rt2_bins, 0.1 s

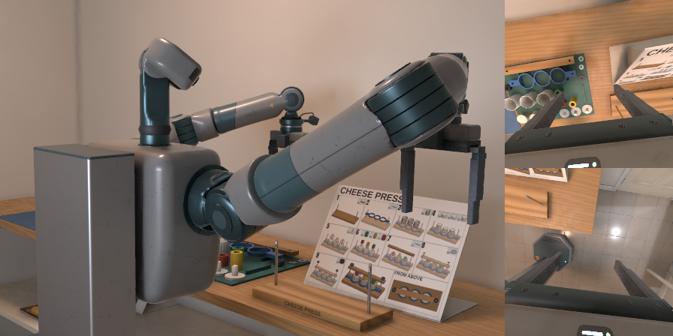R 352 -482 330, 0 0 -100, 0 -100 0, 128. L 691 210 248, 0 0 -100, 1 -100 0, 121. Base. Camera -814 -1181 592, 69 71 -14, 72 -70 1

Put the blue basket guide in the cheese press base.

0 128 128 128 128 128 128 0 130 145 119 127 127 128 19 128 128 128
